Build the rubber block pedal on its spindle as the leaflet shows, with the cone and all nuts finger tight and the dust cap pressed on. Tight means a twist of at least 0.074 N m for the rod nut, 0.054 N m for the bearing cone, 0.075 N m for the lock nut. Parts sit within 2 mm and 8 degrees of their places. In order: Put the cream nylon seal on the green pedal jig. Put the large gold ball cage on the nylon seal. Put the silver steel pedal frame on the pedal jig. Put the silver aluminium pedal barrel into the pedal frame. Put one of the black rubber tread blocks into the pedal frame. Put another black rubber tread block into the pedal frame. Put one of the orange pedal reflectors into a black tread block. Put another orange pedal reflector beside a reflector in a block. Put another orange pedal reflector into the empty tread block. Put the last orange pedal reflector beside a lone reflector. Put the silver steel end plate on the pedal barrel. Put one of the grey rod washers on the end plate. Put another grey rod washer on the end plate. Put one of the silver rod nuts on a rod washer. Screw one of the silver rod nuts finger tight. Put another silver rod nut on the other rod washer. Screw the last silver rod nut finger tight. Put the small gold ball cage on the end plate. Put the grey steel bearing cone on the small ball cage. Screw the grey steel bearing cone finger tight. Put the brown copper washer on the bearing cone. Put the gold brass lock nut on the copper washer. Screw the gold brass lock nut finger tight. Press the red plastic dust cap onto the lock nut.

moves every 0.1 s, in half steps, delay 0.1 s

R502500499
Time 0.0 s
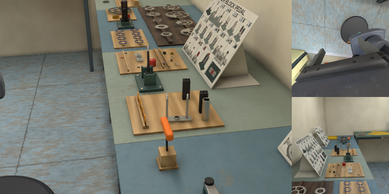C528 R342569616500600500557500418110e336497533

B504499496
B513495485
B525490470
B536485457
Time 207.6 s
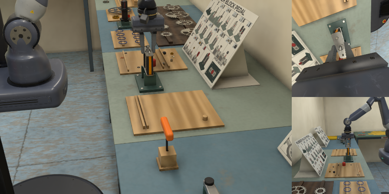C528 R500617557500600500401500484027e435505544

hold
R498504497
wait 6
R499502498
R499500498500500500514
R499500498500500500510
hold
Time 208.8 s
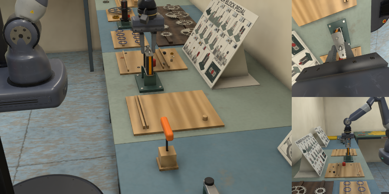C528 R500617557500600500401500484028e435505544

hold
R499498498
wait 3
R499494498
R499486498
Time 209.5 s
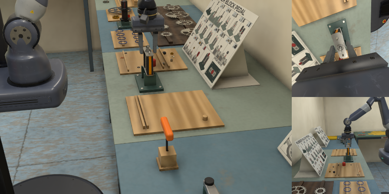C528 R500617557500600500401500484037e435505544

R500474500
R498468504500500500503
R495468521
R491474540500500500496
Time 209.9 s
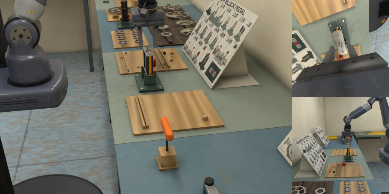C528 R500611558500600500401500484040e432504544

R484486559
R480498571500500500496
R478506578
R476514579502500499496
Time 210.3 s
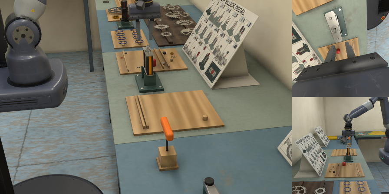C528 R496609571500600499401500484032e430503548

R477532566
R479552555501500502496
R482564548
R485570542502500499496
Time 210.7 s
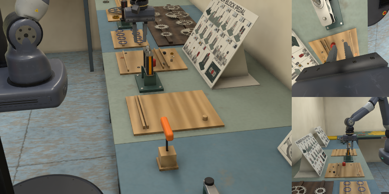C528 R492618586500600499401500484024e432506555

R487570531
R489568519
R492562510
R497556502
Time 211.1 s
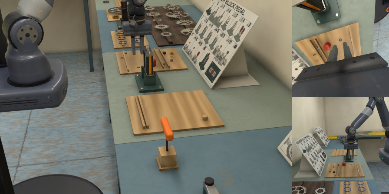C528 R489633592500600500401500484020e439511562

R499544496
R501532494
R501518497
R501512497
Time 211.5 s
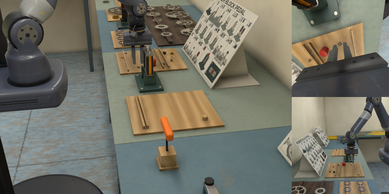C528 R489642592500600500401500484020e445516566

R501510497
R498510497
R496508498
R497508499
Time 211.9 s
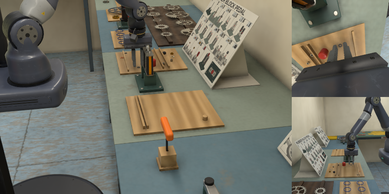C528 R489645592500600500401500484020e446517567

R500506500
hold
hold
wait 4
R501502497
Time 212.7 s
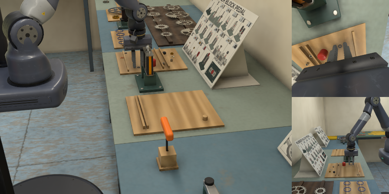C528 R489646592500600500401500484020e447518567

R501504497
R501504497
hold
hold
R499500498500500500497
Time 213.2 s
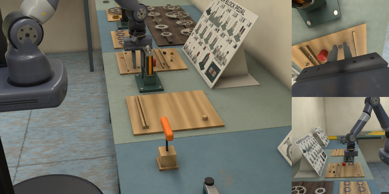C528 R489647592500600500401500484020e448519567

hold
R499500498500500500497
hold
R499502498500500500497
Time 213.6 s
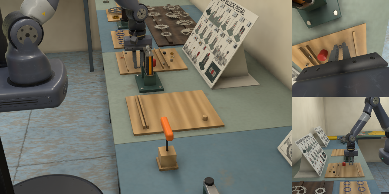C528 R489647592500600500401500484015e448519567

hold
R499500498500500500497
hold
hold
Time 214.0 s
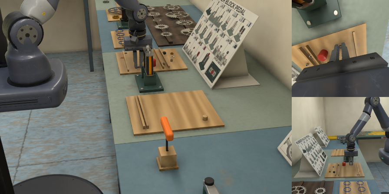C528 R489647592500600500401500484010e448519567

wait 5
R499496498
R497488499
R498476501
R498464501
R501450497
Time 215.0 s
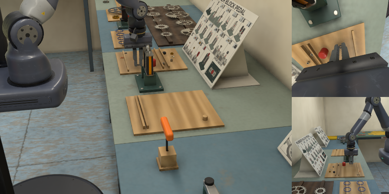C528 R489643592500600500401500484010e446517567

R503442493
R508432483
R511426473
R513426465
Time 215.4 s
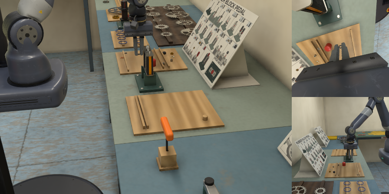C528 R491630590500600500401500484010e440511562

R512428461
R512430463
R509438467
R509454467
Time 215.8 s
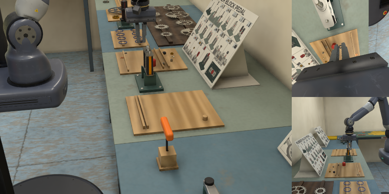C528 R493614582500600500401500484010e432506554

R509470467
R510484464
R510494462
R509500460
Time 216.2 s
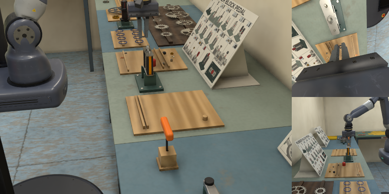C528 R496608575500600500401500484010e429504550

R508502461
R507502464
R508502466
R505502475
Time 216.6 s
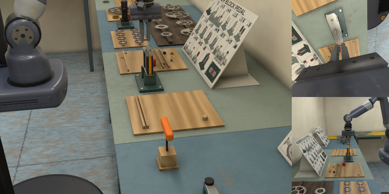C528 R498609567500600500401500484010e430503547

R502504484
R502504492
R501504494
R499506498
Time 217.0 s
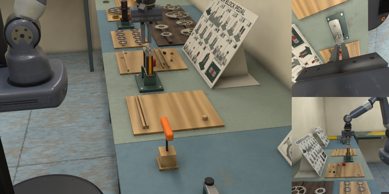C528 R499610564500600500401500484010e431504546

R499508498
R500506500
R499504498
R499504498
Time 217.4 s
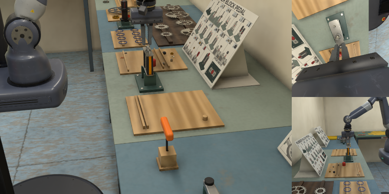C528 R499611564500600500401500484010e432504546

hold
R499500498
hold
hold
hold
R499500498
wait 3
R497500499
hold
R498500501
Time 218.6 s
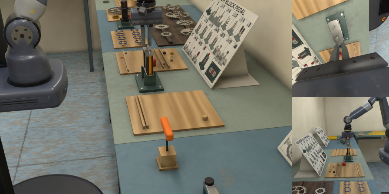C528 R498612564500600500401500484010e432504546

hold
hold
R498500501
hold
hold
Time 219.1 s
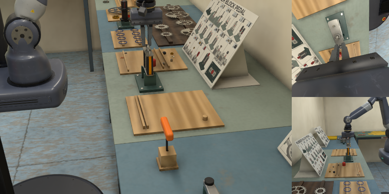C528 R498612564500600500401500484010e432504546

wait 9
R501500497
R501502497
R499504498
R497504499
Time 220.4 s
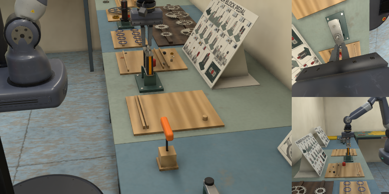C528 R499613564500600500401500484010e432504546

hold
hold
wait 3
R499502498
R500504500
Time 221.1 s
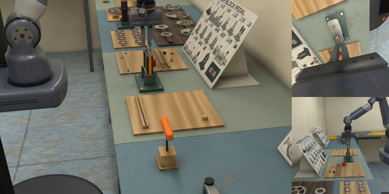C528 R498613564500600500401500484010e433504547

R500506500
R500504500500500500508
hold
hold
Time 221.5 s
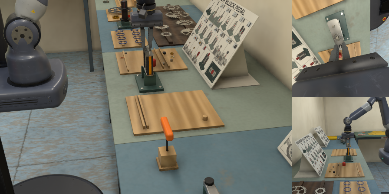C528 R499615564500600500401500484017e433505547

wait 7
R499494498
R497488499
R496476501
R495468503500498500500
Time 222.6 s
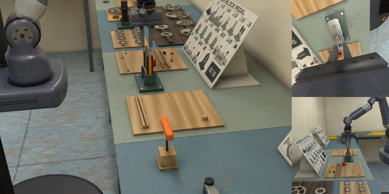C528 R499614564500600500401500484018e433505547

R491474518500490500500
R486488536500480500500
R479500548500474500500
R475506553500470500500
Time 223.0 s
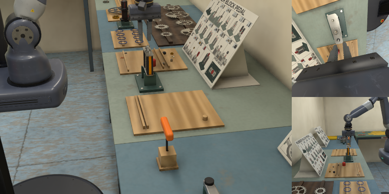C528 R497609569500600500403500476018e429503547

R477508552502468499500
R479510551503468501500
R480514549501468502500
R482516548500468500504
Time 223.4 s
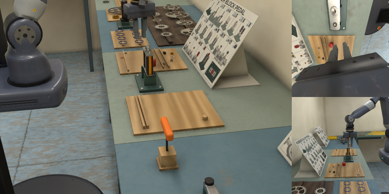C528 R492610581500600500411500454018e428503552

R482518546500468500500
R484518544500468500497
R485518546500468500500
R486516548502468499500
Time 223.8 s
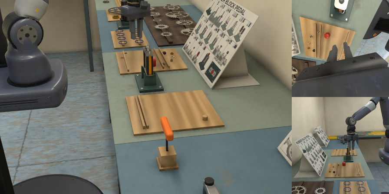C528 R488615591500600499425500434019e430505557

R485518549503466501500
R482520546501466502500
R483520543500468500500
R486518543500468500504
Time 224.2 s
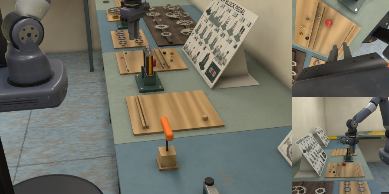C528 R485619602500600500445500417019e432508563

R485518546502468499500
R484520547502468499500
R484518547500468500497
R485516546501468502500
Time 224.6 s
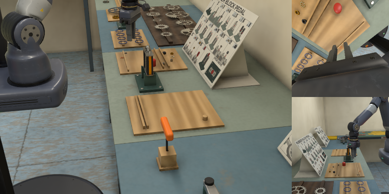C528 R482623612500600500467500406023e433510569

R485514546501468502500
R485514546500468500500
R483518543502468499500
R482520541502468499500
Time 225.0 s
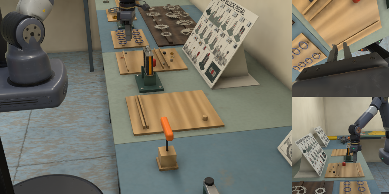C528 R478627623500600499491499400020e434514576

R484524537500472500504
R488528532500476500500
R492536517501484502500
R497538507503494501497
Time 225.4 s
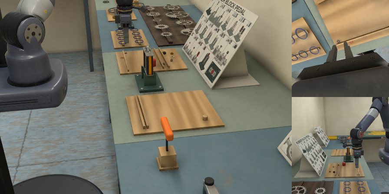C528 R475633632500600499513499401024e434519583

R500532500
R499522498
R499514498
R497510499
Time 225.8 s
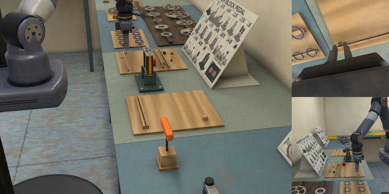C528 R475640633500600500515500401021e437522586

R497508499
R497506499
R499504498
hold
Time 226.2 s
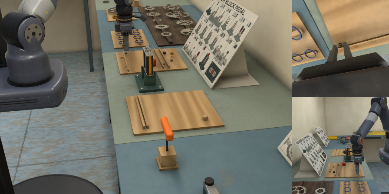C528 R475642633500600500515500401021e437523587

hold
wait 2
R500500500
hold
R499498498
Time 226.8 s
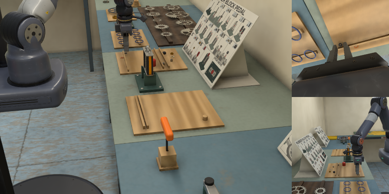C528 R475643633500600500515500401021e437524587

hold
hold
R501500497
R502502499
R500504500
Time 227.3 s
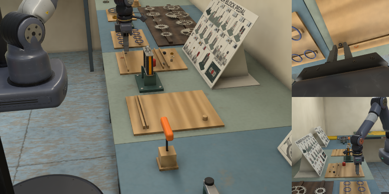C528 R475643633500600500515500401021e437524587

R499504498
R498504497
R499506498
R499508498
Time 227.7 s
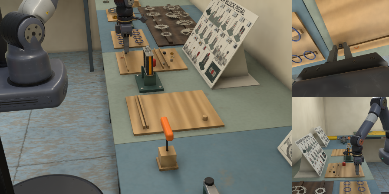C528 R475644634500600500515500401021e438524588

R499510498
R498508497
R498506497
R501504497
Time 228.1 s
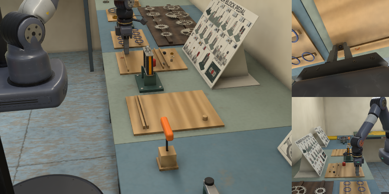C528 R475646633500600500515500401021e438525589

hold
R502502499
R502502499500500500497
hold
hold
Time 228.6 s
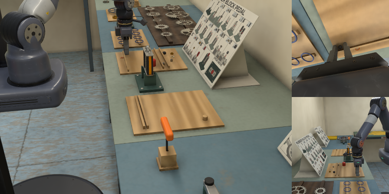C528 R475647633500600500515500401020e439526589

R501502497500500500497
hold
R501502497500500500497
hold
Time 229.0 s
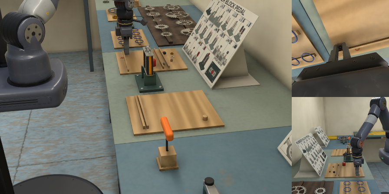C528 R475647633500600500515500401015e439526589

R501502497500500500497
hold
R498502497
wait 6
R498496497
R498488497
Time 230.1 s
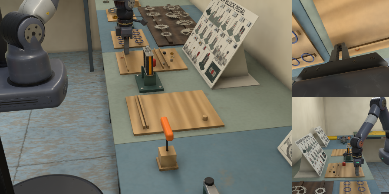C528 R475647633500600500515500401011e439526589

R499474498
R502462499
R502450496500498500500
R504444488500494500500
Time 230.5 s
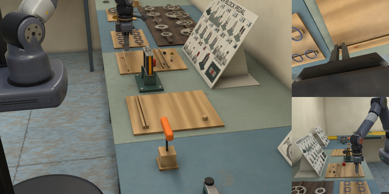C528 R475641633500600500515500401011e437523587

R508450466500482500500
R511458444500472500500
R513464436500468500500
R513468436500468500500
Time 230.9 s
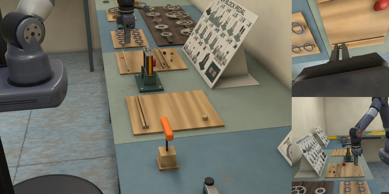C528 R478630625500600500531500405011e435517579

R513470436500468500500
R513468436500468500500
R515468439500468500500
R514468442499466498500
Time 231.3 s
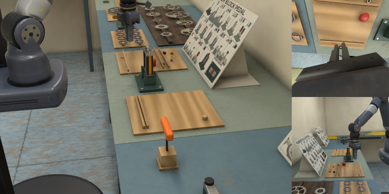C528 R481623611500600501553501415011e433511570

R514468442499466498500
R512468439498466501500
R511470442498468501500
R513472443500468500500
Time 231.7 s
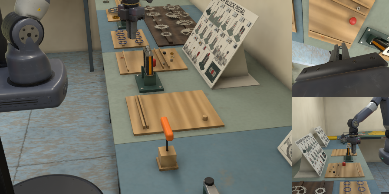C528 R484617599500600500573500432011e430506561

R513472443500468500500
R513470441500468500500
R516470441499468498500
R518474440499466498500
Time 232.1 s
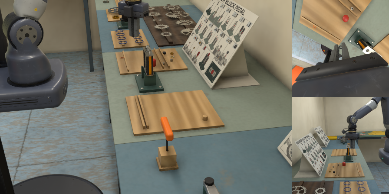C528 R487610586500600500588501452011e427503554

R516480438500466500500
R517486436498468501500
R517492436498468501500
R520496436500468500500
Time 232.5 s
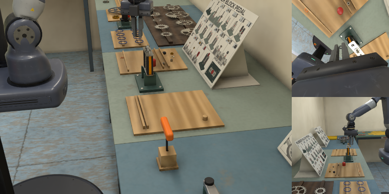C528 R491607573500600500597500476011e425502548

R520498436499470498500
R519498439499470498500
R516496446500472500500
R514496452500476500500
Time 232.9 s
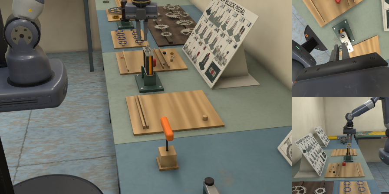C528 R495606559500600500600500499011e426501544

R512498463499482498500
R512502471499486498500
R514508481500488500500
R517512489500492500500
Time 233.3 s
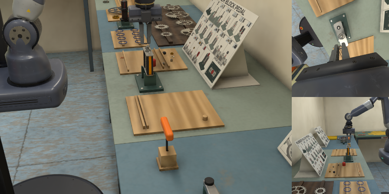C528 R498606552500600500599500512011e427502541

R513514494
R507512496500498500500
R503508498
R501506497
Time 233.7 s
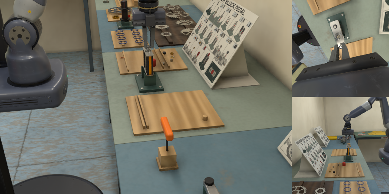C528 R501609550500600500599500516011e431503541

R499506498
R499508498
R497508499
R497506499
